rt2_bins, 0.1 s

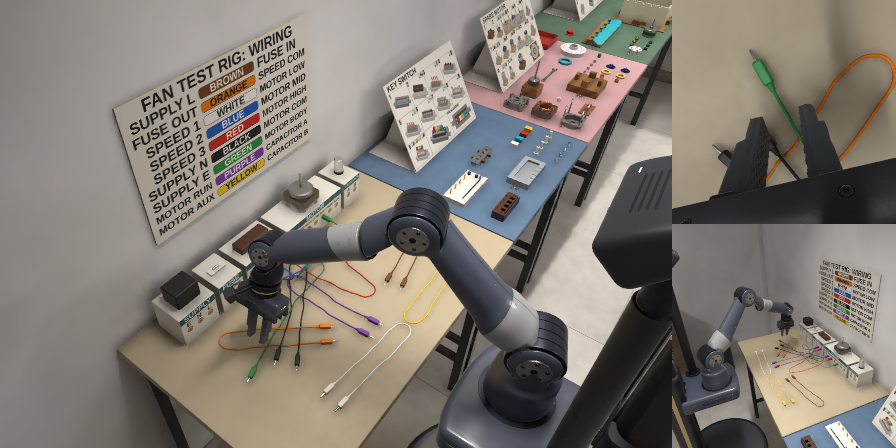R 581 254 885, -1 31 -95, 100 5 0, 26. Base. Camera -7 726 1906, 45 -58 -68, -79 -61 0

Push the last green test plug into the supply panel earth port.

0 126 136 120 128 127 140 195 128 128 128
